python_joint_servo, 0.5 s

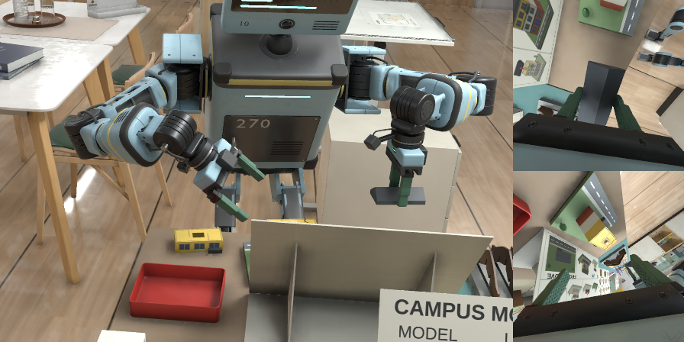R joints 106 43 -60 95 109 -70 -12, 567 -112 935, 6 75 -65, -87 37 34, 110. L joints 134 42 -89 97 -81 97 -36, 541 222 921, 0 0 -100, -100 1 0, 55. Torso joints 305. Base. Camera 1783 -279 1568, -90 13 -43, 12 99 5
right.servo_j([1.859, 0.757, -1.042, 1.665, 1.901, -1.217, -0.212])
right.gripper.move(0.110)
left.servo_j([2.338, 0.739, -1.552, 1.688, -1.421, 1.697, -0.625])
left.gripper.move(0.055)
torso.move(0.305)
base.move(0.000, 0.000, 0.000)

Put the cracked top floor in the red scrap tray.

right.servo_j([2.133, 0.477, -1.323, 1.518, 1.862, -1.416, -0.289])
left.servo_j([2.337, 0.739, -1.551, 1.689, -1.421, 1.697, -0.624])
left.gripper.move(0.044)
